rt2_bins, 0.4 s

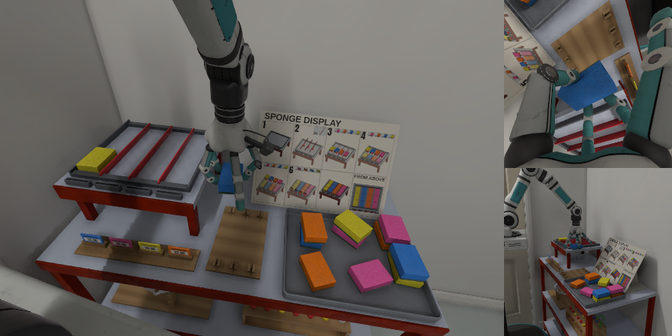R 517 6 221, 0 0 -100, -23 97 0, 55, tips 0 -35 146, 109 -35 132, 21 29 146, -21 29 147, -111 -36 131. Base. Camera 99 -156 596, 76 20 -62, 29 -96 5

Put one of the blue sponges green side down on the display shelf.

0 128 175 139 127 128 123 169 128 128 128 128 127 128 128 128 128 128 128 128 129 129 129 128 128 128
